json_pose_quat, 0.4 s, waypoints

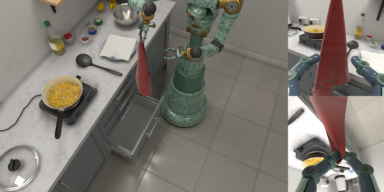R 449 -195 1291, 39 -10 -91, 48 87 11, 0, tips 0 1 96, 0 8 99. L 394 -75 1185, 42 -90 -9, -91 -42 1, 36, tips 0 23 96, 0 -23 97. Camera 1258 266 2193, -47 -27 -84, -45 89 -3
{"right": {"position": [0.449, -0.195, 1.291], "rotation": [0.207, 0.255, 0.944, 0.002], "gripper": 0.000, "thumb": [0.000, 0.001, 0.096], "index": [0.000, 0.008, 0.099]}, "left": {"position": [0.394, -0.075, 1.185], "rotation": [0.366, 0.623, -0.394, 0.569], "gripper": 0.036, "thumb": [0.000, 0.023, 0.096], "index": [0.000, -0.023, 0.097]}}

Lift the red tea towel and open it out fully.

{"right": {"thumb": [0.000, 0.019, 0.085], "index": [0.000, -0.023, 0.079]}, "left": {"position": [0.394, -0.074, 1.185], "rotation": [0.369, 0.618, -0.394, 0.572], "index": [0.000, -0.024, 0.097]}}
